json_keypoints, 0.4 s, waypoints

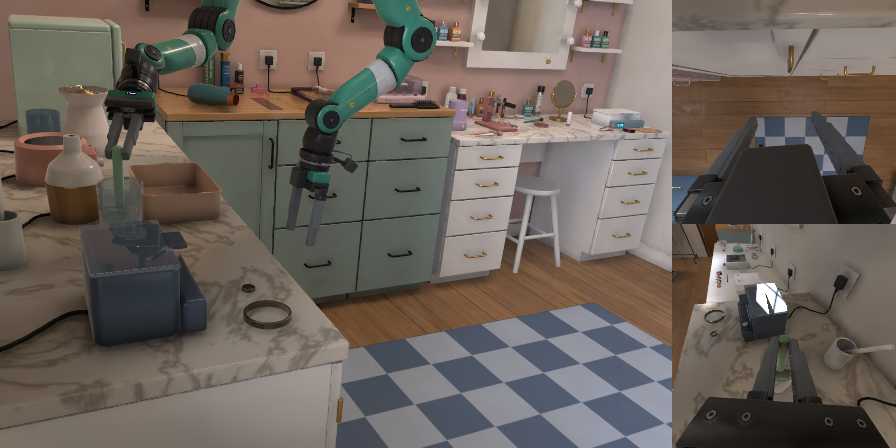R 395 221 1073, 38 79 -48, 90 -44 0, 15. L 34 200 875, 15 0 -99, 0 -100 0, 80. Base. Camera 602 1260 1349, -49 -80 -35, -86 50 7
{"right": {"points": [348.8, 126.0, 1130.6, 379.2, 228.5, 1073.3, 410.8, 213.1, 1073.3]}, "left": {"points": [16.2, 199.6, 993.4, 34.2, 149.5, 874.8, 34.4, 249.5, 874.8]}, "base": [0.0, 0.0, 0.000]}

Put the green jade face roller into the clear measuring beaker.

{"right": {"points": [348.9, 125.3, 1095.2, 382.7, 226.0, 1037.5, 407.6, 213.7, 1037.5]}, "left": {"points": [16.4, 199.8, 993.4, 34.2, 149.5, 874.8, 34.5, 249.5, 874.7]}, "base": [-0.2, 0.1, 0.000]}
